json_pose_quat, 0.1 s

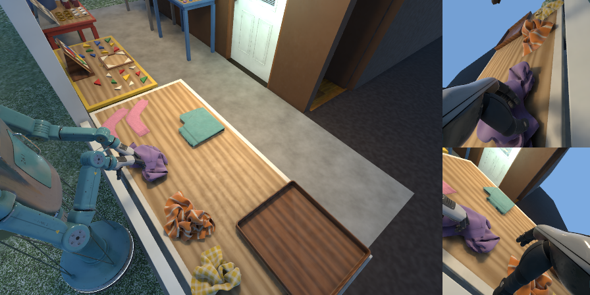R 415 -126 1044, 0 0 -100, 100 0 0, 96, tips 15 -12 123, 21 106 124, 4 106 125. L 453 77 868, -1 0 -100, -75 67 1, 35, tips 16 -24 124, 21 -72 125, 4 -75 125. Base. Camera 368 -845 1970, 41 49 -77, 80 -60 4
{"right": {"position": [0.415, -0.126, 1.044], "rotation": [0.000, 0.707, 0.707, 0.000], "gripper": 0.096, "thumb": [0.015, -0.012, 0.123], "index": [0.021, 0.106, 0.124], "middle": [0.004, 0.106, 0.125]}, "left": {"position": [0.453, 0.077, 0.868], "rotation": [0.002, 0.408, -0.913, -0.002], "gripper": 0.035, "thumb": [0.016, -0.024, 0.124], "index": [0.021, -0.072, 0.125], "middle": [0.004, -0.075, 0.125]}, "base": [0.000, 0.000, 0.000]}

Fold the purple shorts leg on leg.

{"left": {"position": [0.456, 0.076, 0.839], "rotation": [0.002, 0.401, -0.916, -0.001], "gripper": 0.040, "thumb": [0.015, -0.019, 0.125], "index": [0.021, -0.074, 0.126], "middle": [0.004, -0.074, 0.126]}}
